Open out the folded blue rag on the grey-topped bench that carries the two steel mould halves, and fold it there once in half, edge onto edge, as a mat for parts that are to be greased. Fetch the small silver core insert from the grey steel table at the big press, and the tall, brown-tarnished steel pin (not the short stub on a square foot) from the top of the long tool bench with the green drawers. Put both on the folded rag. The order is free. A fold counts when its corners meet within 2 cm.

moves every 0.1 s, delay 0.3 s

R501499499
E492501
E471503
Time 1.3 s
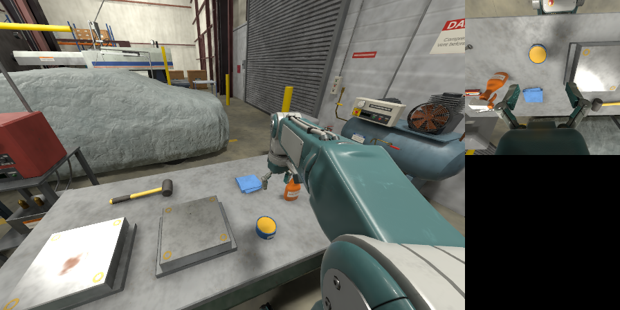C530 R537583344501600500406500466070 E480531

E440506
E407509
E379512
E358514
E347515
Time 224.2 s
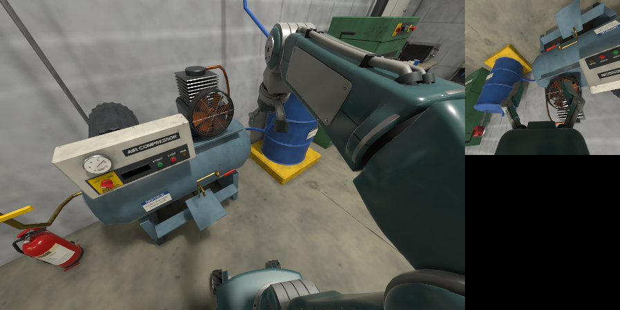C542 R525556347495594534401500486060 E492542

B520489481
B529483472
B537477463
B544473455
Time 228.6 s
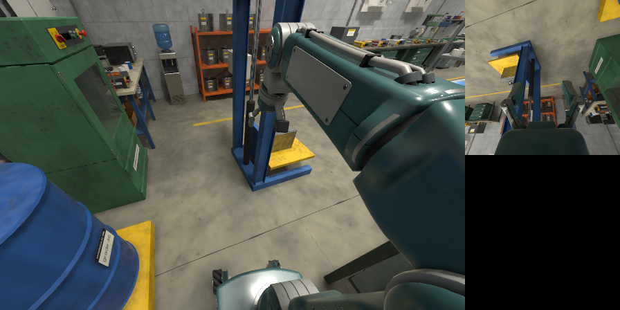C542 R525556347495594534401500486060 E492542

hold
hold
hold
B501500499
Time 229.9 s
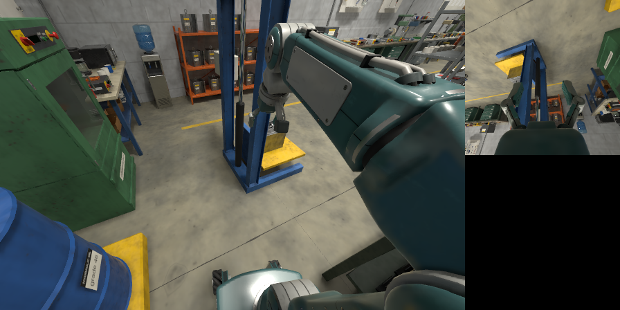C542 R525556347495594534401500486060 E492542

B543518431
B546520426
B549521422
B550521419
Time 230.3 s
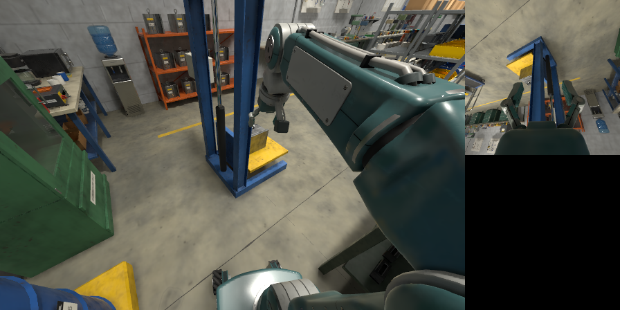C542 R525556347495594534401500486060 E492542

B551521417
B552521416
B553522416
B552522417
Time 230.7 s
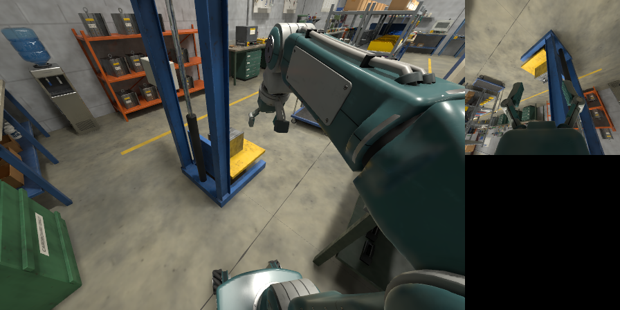C542 R525556347495594534401500486060 E492542

B551521418
B549520420
B547520424
B544519428
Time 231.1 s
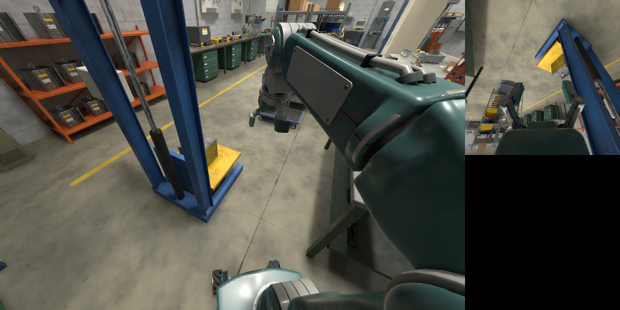C542 R525556347495594534401500486060 E492542

B541518433
B538517438
B534515444
B530513451
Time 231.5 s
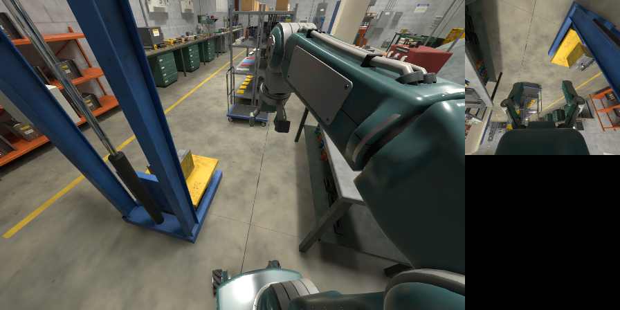C542 R525556347495594534401500486060 E492542

B525512459
B521510466
B515508474
B510505483
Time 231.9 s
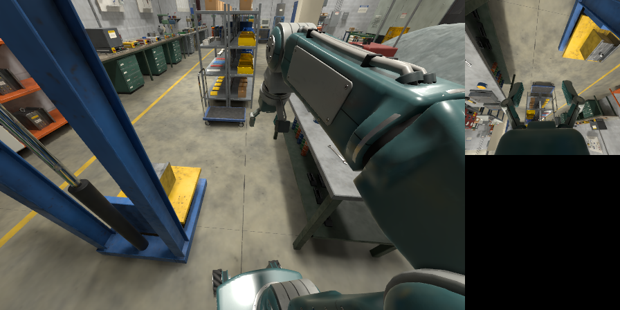C542 R525556347495594534401500486060 E492542

B505502491
B504500497
B508500499
B515501498
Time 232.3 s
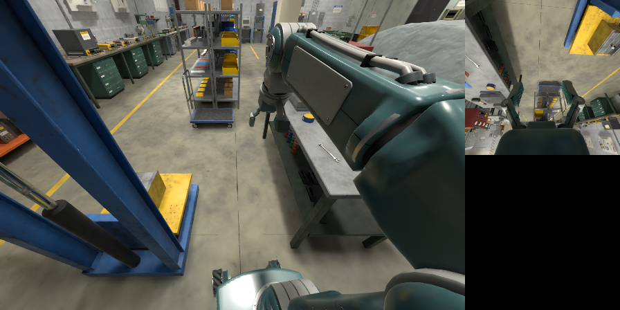C542 R525556347495594534401500486060 E492542

B524501496
B532501495
B540501494
B546501492
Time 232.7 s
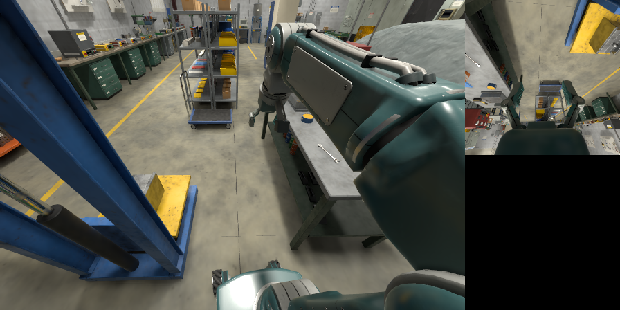C542 R525556347495594534401500486060 E492542

B552501491
B557501490
B561501490
B565501489
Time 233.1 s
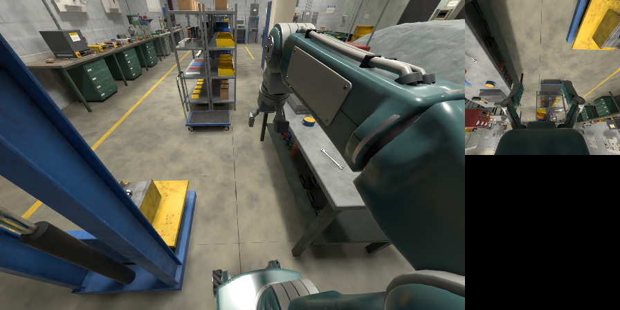C542 R525556347495594534401500486060 E492542

B569501488
B571501488
B572502488
B572502488
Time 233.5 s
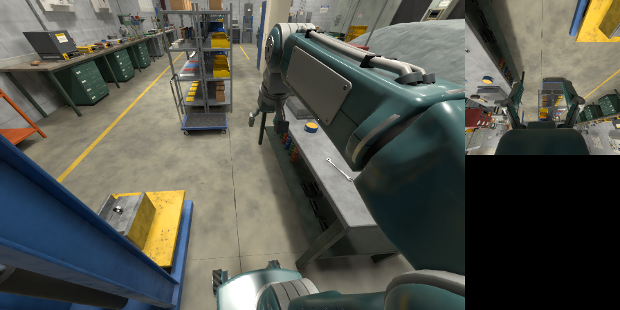C542 R525556347495594534401500486060 E492542

B572501487
B570501488
B567501488
B564501489
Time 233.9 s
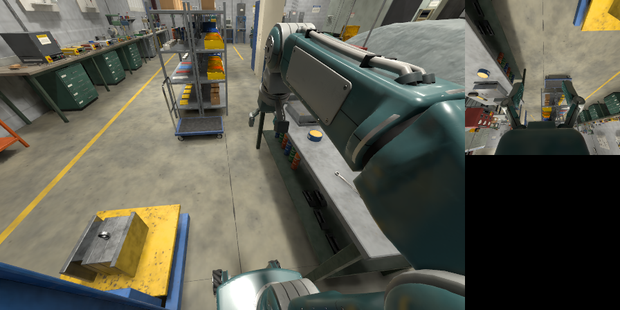C542 R525556347495594534401500486060 E492542

B560501490
B555501491
B550501491
B543501492
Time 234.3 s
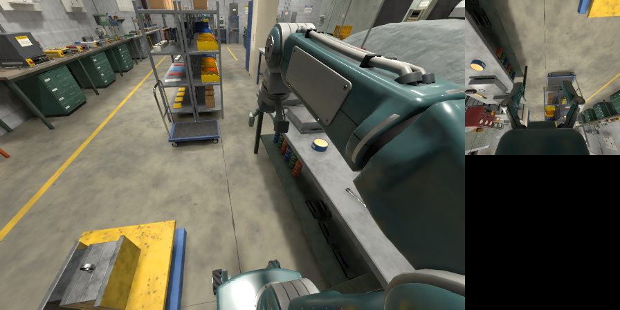C542 R525556347495594534401500486060 E492542

B536501494
B529501495
B521501496
B513500498
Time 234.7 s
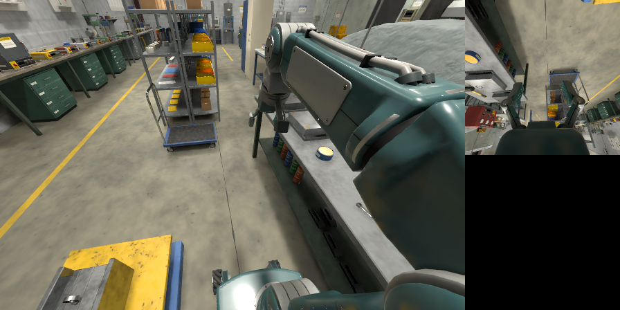C542 R525556347495594534401500486060 E492542

hold
hold
hold
hold
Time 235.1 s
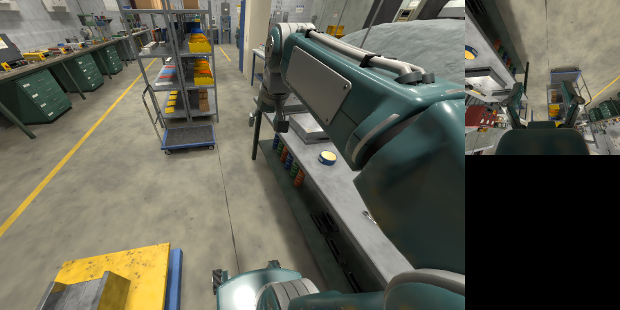C542 R525556347495594534401500486060 E492542

hold
B502500500
B507500500
B514501501
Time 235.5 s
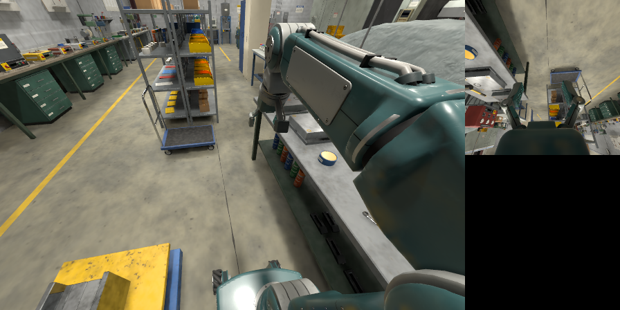C542 R525556347495594534401500486060 E492542

B522502502
B529502502
B536502502
B543502503
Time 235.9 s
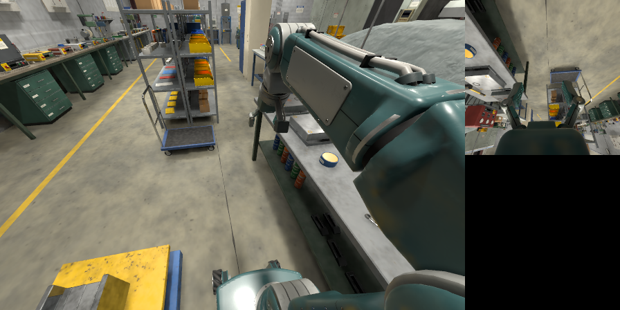C542 R525556347495594534401500486060 E492542

B549503504
B554504504
B558504504
B563504504
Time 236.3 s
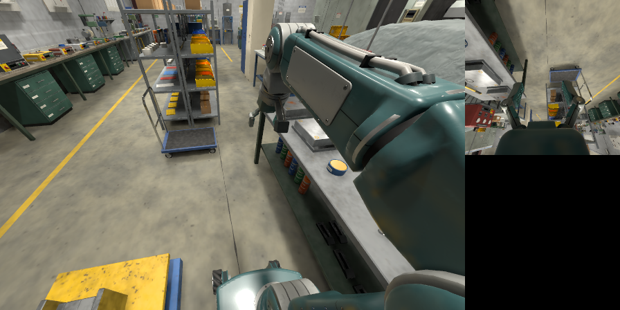C542 R525556347495594534401500486060 E492542

B567504504
B569505505
B571505505
B572505505
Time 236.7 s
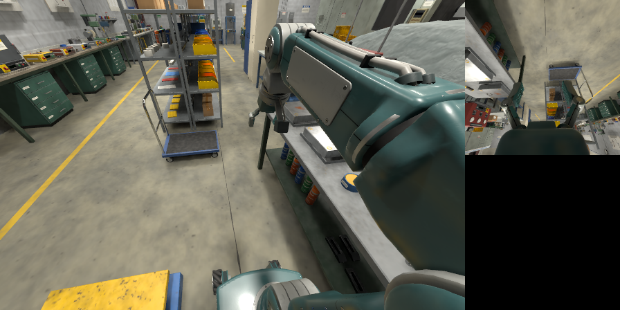C542 R525556347495594534401500486060 E492542

B573504505
B572504505
B572505505
B570505505
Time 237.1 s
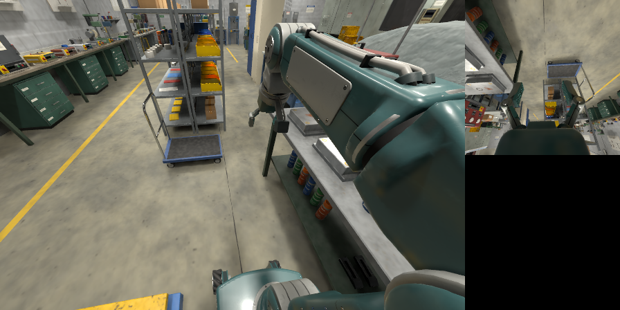C542 R525556347495594534401500486060 E492542

B567505504
B563504504
B558503504
B553503504
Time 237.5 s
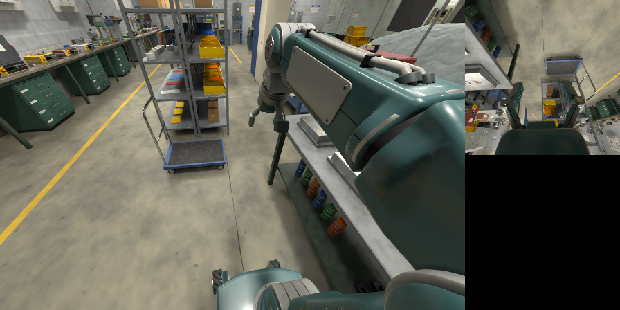C542 R525556347495594534401500486060 E492542

B548503503
B543503503
B536503503
B529502502
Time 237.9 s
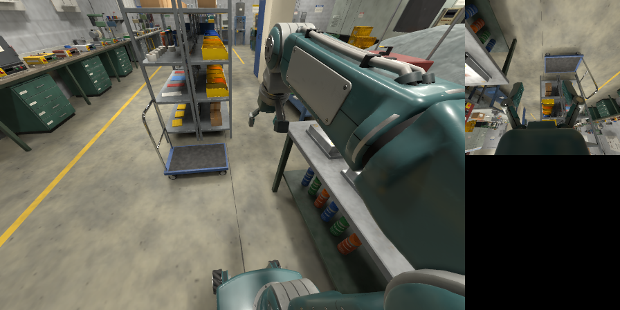C542 R525556347495594534401500486060 E492542

B522501501
B515501501
B507500501
B503500502
